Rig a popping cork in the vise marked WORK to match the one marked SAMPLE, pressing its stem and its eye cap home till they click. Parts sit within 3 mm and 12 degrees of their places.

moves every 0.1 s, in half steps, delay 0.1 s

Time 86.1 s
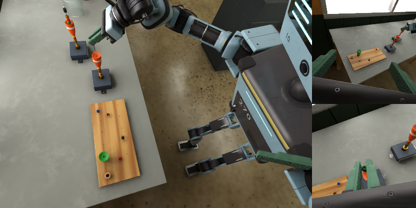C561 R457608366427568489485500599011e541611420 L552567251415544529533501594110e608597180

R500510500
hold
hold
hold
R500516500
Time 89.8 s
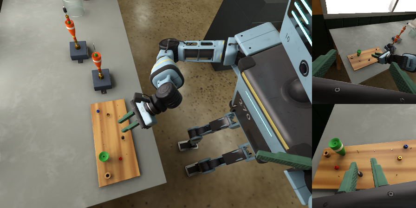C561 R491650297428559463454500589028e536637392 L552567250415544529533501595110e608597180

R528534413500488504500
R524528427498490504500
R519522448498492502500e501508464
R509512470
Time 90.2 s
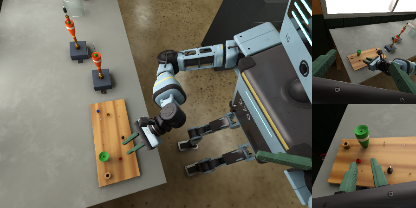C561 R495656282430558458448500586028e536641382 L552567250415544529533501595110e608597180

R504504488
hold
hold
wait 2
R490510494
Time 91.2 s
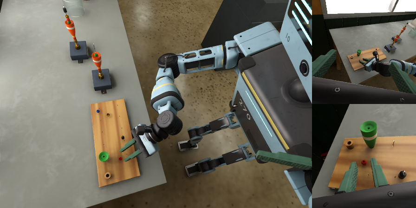C561 R493660277430558457447500585028e536642377 L552567250415544529533501595110e608597180

R486514490
R492508494
R496504496
hold
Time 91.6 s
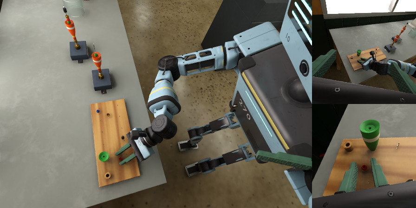C561 R489664275430558457447500585028e537643374 L552567250415544529533501595110e608597180

hold
R500500500500500500472
hold
hold
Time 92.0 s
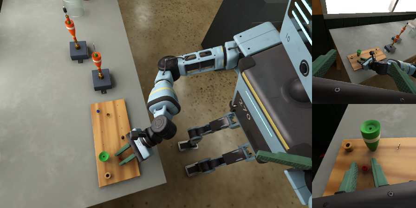C561 R489664275430557457447500585024e537643374 L552567251415544529533501594110e608597180

hold
R500498502
R500482500
R498464504
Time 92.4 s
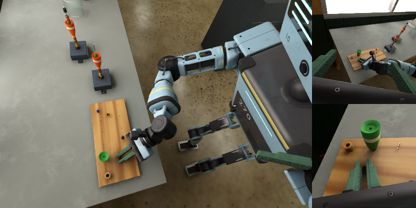C561 R489663275430558457447500585011e536642374 L552567250415544529533501594110e608597180

R495450526500504500500
R487446556500506500500
R480446576500508500500e489470558
R476446589500512500500e493468566
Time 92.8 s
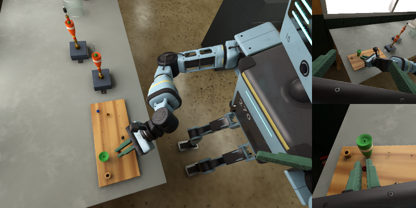C561 R487652283429557459450500587011e534637382 L552567250415544529533501594110e608597180

R476448595500514500500
R476448595500512500500
R476452595500512500500
R476450595500512500500
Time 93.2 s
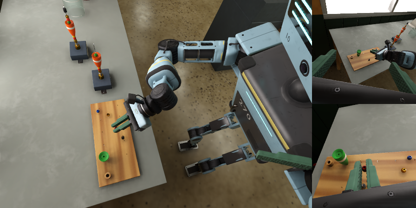C561 R482641303425557465458500591011e535632397 L552567250415544529533501594110e608597180

R476450595500512500500
R476448595500512500500e513464564
R478450596502512500500
R478450596502512498500
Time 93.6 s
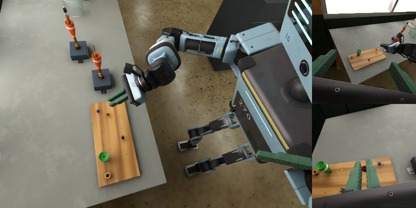C561 R476630324423557472467500594011e538625411 L552567250415544529533501594110e608597180

R476450595500512498500
R476450595500512500500
R478450594500514500500
R480448594500514500500
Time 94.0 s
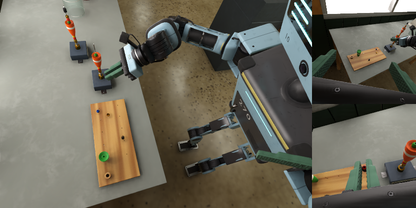C561 R472620342421558479474500597011e542620419 L552567250415544529533501594110e608597180

R480450592500512500500e527470543
R480454586500510500500
R483464566500508500500
R489476544500506500500
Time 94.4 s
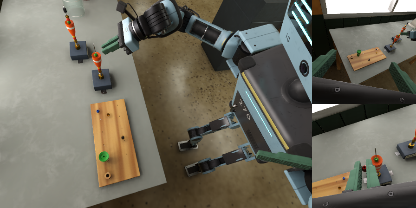C561 R468610362419558486483500598011e547614428 L552567251415544529533501594110e608597180

R494488522
hold
hold
hold
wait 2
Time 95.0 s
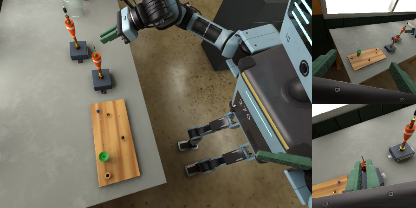C561 R466606368419558488485500599011e548613430 L552567250415544529533501594110e608597180

hold
R500500498
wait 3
R486500498
R472500495
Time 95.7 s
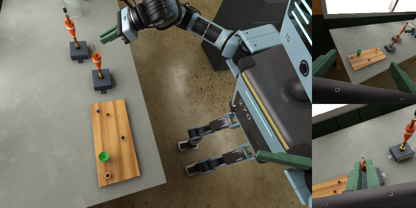C561 R466606368419558488485500599011e548613430 L552567250415544529533501594110e608597180

R466500491
R466500491
R474502495
R482504496
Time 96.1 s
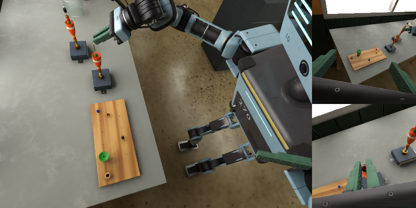C561 R459606366419558488485500599011e545613426 L552567250415544529533501595110e608597180

R490506498
R496508498
R500510498
R502512500
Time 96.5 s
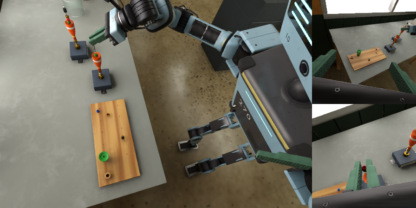C561 R457608366419558488485500599011e544614424 L552567251415544529533501594110e608597180

hold
R500504500
hold
hold
R500514500
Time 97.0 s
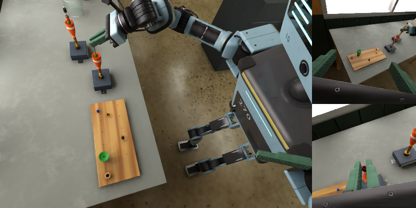C561 R457609366419558488485500599011e544615425 L552567250415544529533501594110e608597180

R500528500
R500540500
R500542500
R500536500
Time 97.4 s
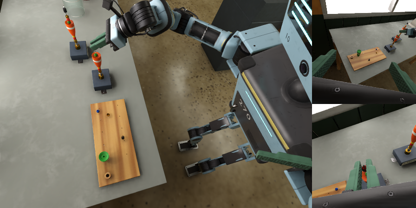C561 R457614366419558488485500599011e545617426 L552567250415544529533501594110e608597180

R500524500
R500512500
hold
hold
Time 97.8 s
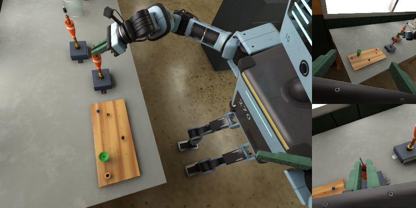C561 R457620366419558488485500599011e547619427 L552567250415544529533501594110e608597180

R500500500500500500517
hold
hold
hold
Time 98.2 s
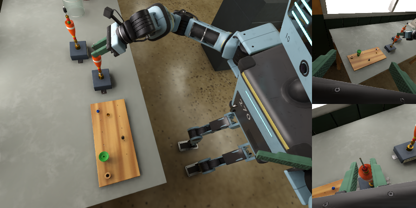C561 R457620366419558488485500599028e547619427 L552567250415544529533501594110e608597180

R512500502
R532500503
R548506497
R558520479500498500500e516500520
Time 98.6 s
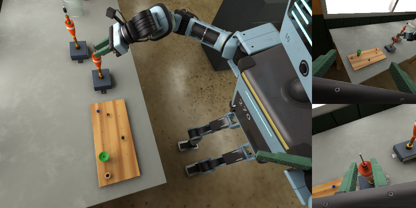C561 R461620366419557488485500599028e549619430 L552567250415544529533501594110e608597180

R551538455500494500500
R535556431500492500500
R524568417500490498500
R520570416500490498500
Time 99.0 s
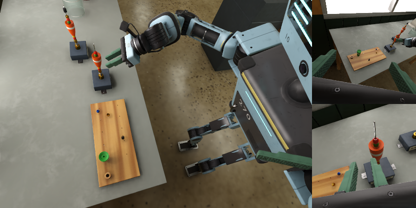C561 R470628357419557485482500598028e549622430 L552567251415544529533501594110e608597180

R520570418500490498500
R522570416500490500500
R522568418502490500500e483536452
R520564420500492500500e483530450
